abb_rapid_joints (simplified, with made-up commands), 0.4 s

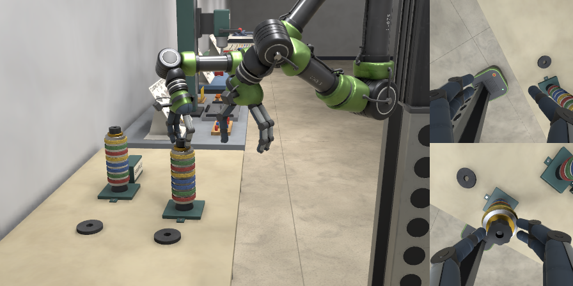R joints -21 32 60 39 -102 78, 578 43 237, 1 0 -100, 62 -78 1, 50, tips 0 -34 146, 12 32 146, -12 33 147. L joints 36 -8 130 38 -102 126, 381 357 332, 0 -1 -100, 84 -55 0, 90, tips 0 54 145, 12 -53 146, -12 -53 147. Torso joints 842. Base. Camera 355 1358 631, 9 -95 -29, -100 -9 -1
T_ROB_R: MoveAbsJ [-21.2,32.5,59.5,38.6,-102.1,77.6], v10, fine, tool0;
T_ROB_R: g_MoveTo 49.6;
T_ROB_R: Set_thumb [0.0,-34.3,145.8];
T_ROB_R: Set_index [11.5,32.4,146.2];
T_ROB_R: Set_middle [-11.5,32.6,146.7];
T_ROB_L: MoveAbsJ [36.2,-8.0,129.9,38.3,-102.2,125.8], v10, fine, tool0;
T_ROB_L: g_MoveTo 89.9;
T_ROB_L: Set_thumb [0.0,54.1,145.3];
T_ROB_L: Set_index [11.5,-52.9,146.4];
T_ROB_L: Set_middle [-11.5,-52.9,146.6];
Set_torso [841.7];
Set_base [0.0,0.0,0.0];

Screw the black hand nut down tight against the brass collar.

T_ROB_R: MoveAbsJ [-22.5,38.1,49.9,32.8,-112.1,57.1], v100, fine, tool0;
T_ROB_R: g_MoveTo 49.7;
T_ROB_R: Set_thumb [0.0,-34.2,145.9];
T_ROB_R: Set_index [11.5,32.5,146.1];
T_ROB_R: Set_middle [-11.5,32.8,146.7];
T_ROB_L: MoveAbsJ [36.2,-8.0,129.9,38.3,-102.3,125.8], v10, fine, tool0;
T_ROB_L: g_MoveTo 89.3;
T_ROB_L: Set_thumb [0.0,53.8,145.3];
T_ROB_L: Set_index [11.5,-52.5,146.5];
T_ROB_L: Set_middle [-11.5,-52.5,146.6];
